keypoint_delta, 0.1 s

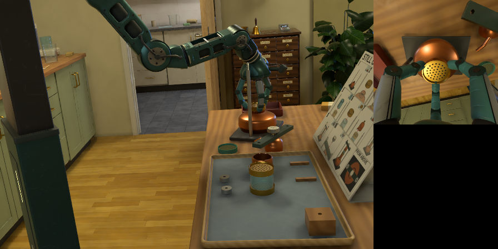R 199 387 1373, 1 100 0, -80 1 -59, 52, tips 0 -34 152, 31 18 152, -29 17 152. Base. Camera 484, -3 30 95, 100 9 0

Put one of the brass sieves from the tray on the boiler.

R500502500487500490510500508t500506498i493494498m507497498 B500500500
